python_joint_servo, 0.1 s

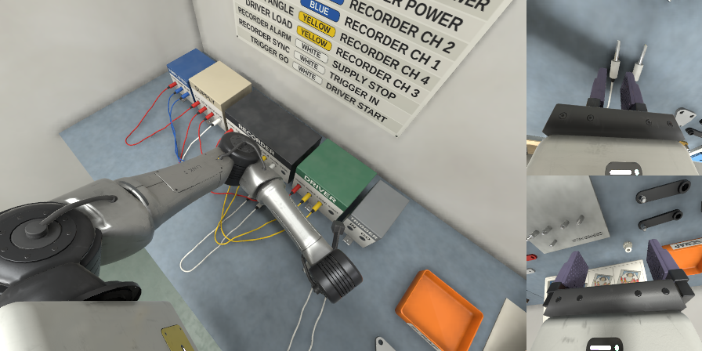R joints 8 84 -23 122 76 -81 35, 356 -446 957, 0 0 -100, 0 100 0, 94. L joints 56 18 -91 116 -135 99 116, 364 8 867, 20 8 -98, 36 -93 0, 25. Torso joints 380. Base. Head 50 62. Camera 201 49 1511, 30 36 -88, 77 -64 0
right.servo_j([0.142, 1.458, -0.403, 2.134, 1.334, -1.414, 0.612])
right.gripper.move(0.094)
left.servo_j([0.978, 0.317, -1.586, 2.019, -2.355, 1.729, 2.033])
left.gripper.move(0.025)
torso.move(0.380)
base.move(0.000, 0.000, 0.000)
head.move(0.871, 1.081)

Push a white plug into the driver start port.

left.servo_j([0.969, 0.316, -1.593, 2.007, -2.366, 1.719, 2.030])
